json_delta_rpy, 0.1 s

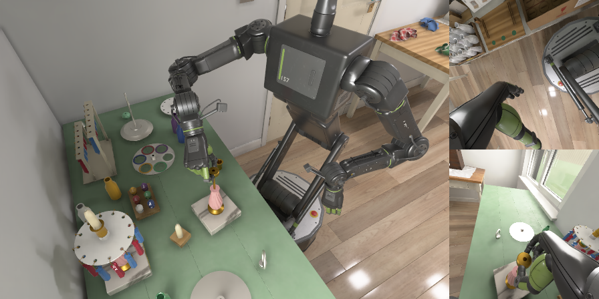R 504 14 989, -24 28 -93, 78 63 -1, 16, tips 18 25 107, 17 66 108, 6 45 63, -10 43 56, -22 42 51. L 85 268 698, -78 7 -62, -62 -19 76, 96, tips 15 12 123, 21 -106 124, 4 -106 125, -13 -107 122, -28 -104 102. Base. Camera 830 400 1630, -48 -50 -73, -71 70 -1

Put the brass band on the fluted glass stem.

{"right": {"position": {"x": -0.1, "y": 0.0, "z": -8.0}, "grip": 0.01}}
